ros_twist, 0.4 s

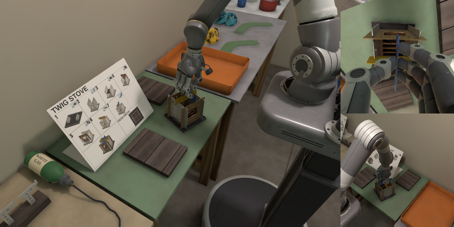R 477 4 176, 3 8 -100, 36 93 9, 0, tips 0 -11 175, 30 9 178, 0 9 177, -30 9 178. Base. Camera 118 760 810, 38 -63 -68, -86 -51 -1

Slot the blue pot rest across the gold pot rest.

twist: {linear: {x: 0.000, y: 0.001, z: -0.046}, angular: {x: 0.00, y: 0.00, z: 0.00}}
gripper: {position: 0.000}
thumb: {thumb_x: 0.000, thumb_y: 0.000, thumb_z: 0.000}
index: {index_x: 0.000, index_y: 0.000, index_z: 0.000}
middle: {middle_x: 0.000, middle_y: 0.000, middle_z: 0.000}
ring: {ring_x: 0.000, ring_y: 0.000, ring_z: 0.000}
cmd_vel: {linear: {x: 0.000, y: 0.000}, angular: {z: 0.000}}
